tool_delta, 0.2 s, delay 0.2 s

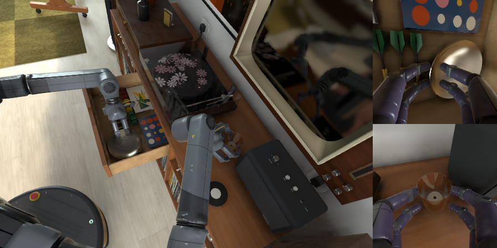R 286 761 402, 77 62 15, 19 0 -98, 67, tips 22 -43 176, 22 43 176, -22 43 176, -22 -44 176. L -195 939 529, 14 94 -31, 39 -34 -86, 19, tips 22 19 176, 22 -19 176, -22 -21 176, -22 21 176. Camera 965, 11 84 54, 99 -14 0

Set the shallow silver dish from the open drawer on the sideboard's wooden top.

R502500502500500500475t500522495i500470492m500469493r500531492 L500502501499500500488t500493500i500506500m500506500r500493500
